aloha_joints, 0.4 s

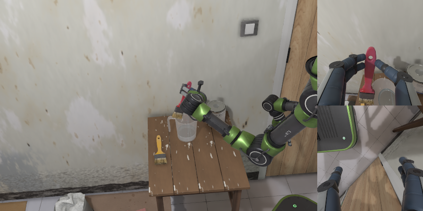R joints 0 0 74 0 -114 0, 363 -221 629, 0 0 -100, 100 0 0, 126, tips 0 -75 146, 12 74 147, -12 74 147. L joints 9 19 97 61 -94 14, 707 139 1049, 83 -50 -24, -55 -70 -45, 19, tips 0 19 144, 12 -17 146, -12 -18 146. Torso joints 618. Camera -145 1138 2058, 56 -52 -64, -73 -68 -9
[0.163, 0.333, 1.691, 1.059, -1.643, 0.252, 0.15, 0.000, 0.019, 0.144, 0.012, -0.017, 0.146, -0.012, -0.018, 0.146, 0.000, -0.008, 1.296, 0.000, -1.986, 0.000, 1.00, 0.000, -0.075, 0.146, 0.012, 0.074, 0.147, -0.012, 0.074, 0.147, 0.618]

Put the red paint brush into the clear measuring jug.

[0.121, 0.355, 1.636, 1.162, -1.426, 0.542, 0.04, 0.000, -0.004, 0.134, 0.012, 0.001, 0.138, -0.012, 0.004, 0.136, 0.000, -0.008, 1.296, 0.000, -1.986, 0.000, 1.00, 0.000, -0.075, 0.146, 0.012, 0.074, 0.147, -0.012, 0.074, 0.147, 0.618]
